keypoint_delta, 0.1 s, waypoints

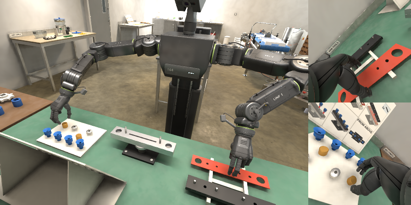R -408 483 643, 0 100 0, -53 0 -85, 38, tips 12 14 104, 20 65 105, 5 64 105, -8 34 56, -18 33 50. L 306 487 413, -1 100 0, 36 0 93, 66, tips 13 0 104, 20 -79 105, 5 -79 105, -8 -34 56, -18 -33 50. Base. Camera 537, 2 50 87, 100 -5 0

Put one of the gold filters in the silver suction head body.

R499515499503500505499501497t500500500i500500500m500500500r500500500l500500500 L499500500501500497504501505t500500500i500500500m500499500r500500499l500500500 B500500500
